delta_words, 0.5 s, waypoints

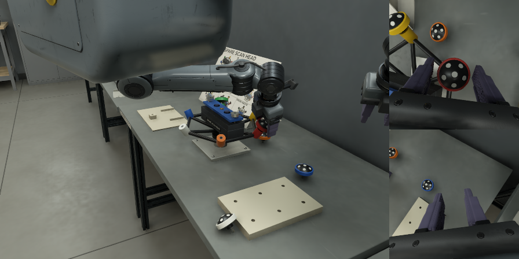R 413 264 625, 22 82 53, 93 0 -38, 36. L 228 396 879, 12 86 49, 33 43 -84, 68. Base. Camera 531, 0 43 90, 100 0 0

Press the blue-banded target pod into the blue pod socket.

R right 0 L right 10 up 18 near 15 tipnear 1 ccw 1 tipright 4 open 2 B500500500
